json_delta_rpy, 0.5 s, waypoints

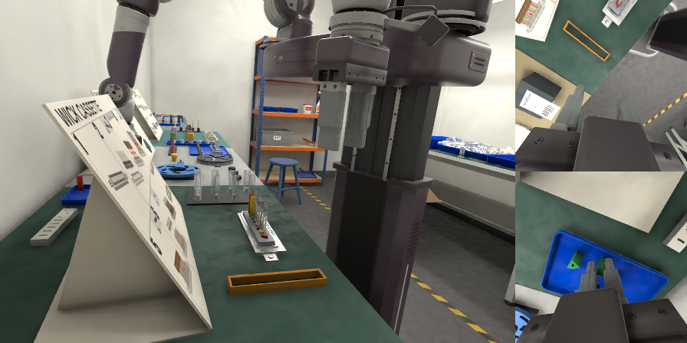R 441 -325 45, -1 0 -100, 97 24 -1, 13. L 267 191 232, 0 0 -100, -100 -8 0, 50. Base. Camera 607 459 284, -58 -78 -24, -81 58 6

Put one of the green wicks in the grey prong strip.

{"right": {"position": {"x": -9.4, "y": 0.4, "z": 52.6}, "rotation": {"roll": -0.1, "pitch": -0.2, "yaw": -0.8}, "grip": 0.11}, "left": {"position": {"x": -0.1, "y": 0.0, "z": 0.0}}}
